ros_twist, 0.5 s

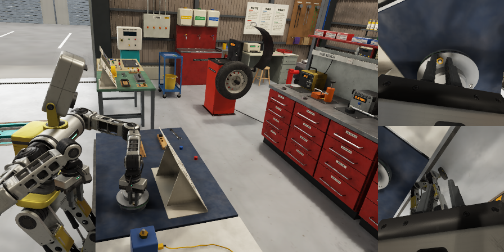R 263 -333 231, 0 0 -100, -35 -94 0, 29. L 415 -123 67, 0 -1 -100, -98 19 0, 18. Base. Camera 657 -1073 886, -2 91 -41, 100 5 6

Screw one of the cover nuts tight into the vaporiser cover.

right_twist: {linear: {x: 0.000, y: 0.000, z: 0.000}, angular: {x: 0.00, y: 0.00, z: 0.00}}
right_gripper: {position: 0.029}
left_twist: {linear: {x: 0.000, y: 0.001, z: 0.003}, angular: {x: 0.01, y: 0.01, z: 1.64}}
left_gripper: {position: 0.018}
cmd_vel: {linear: {x: 0.000, y: 0.000}, angular: {z: 0.000}}
